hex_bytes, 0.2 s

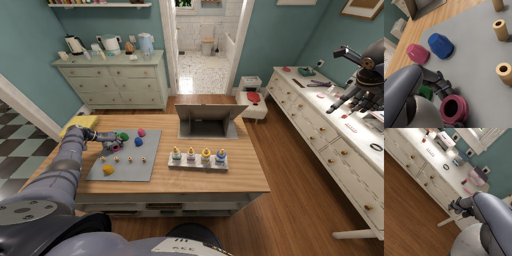R 556 300 371, 0 100 0, 97 0 23, 96, tips 15 -12 123, 21 106 124, 4 106 125, -13 107 122, -28 104 102. L -480 680 455, 1 100 1, -88 1 -48, 41, tips 15 -15 124, 24 -72 126, 6 -71 125, -10 -40 63, -21 -40 56. Base. Camera 705, 0 74 67, 100 0 0

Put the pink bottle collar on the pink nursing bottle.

8008008008008008000008008008008008008008008008008008008008008008008117DE7147F77FE78FBB48008008008008008008008008008008008007FB7FF7EC800800800
